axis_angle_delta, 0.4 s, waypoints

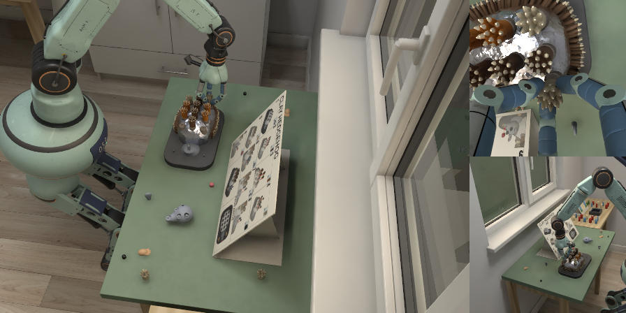R 377 141 115, -12 -11 -99, 72 67 -17, 12, tips 0 -12 146, 15 10 146, -11 6 146. Base. Camera 583 -963 1210, -7 62 -78, 99 13 2

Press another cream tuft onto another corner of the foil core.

position: 0.2 -0.3 -0.3; rotation: 0.73 -0.67 0.10 0.2; gripper: 0.0; thumb: 0.2 1.6 -0.9; index: -2.6 -1.5 -1.9; middle: 2.1 -1.0 -1.3
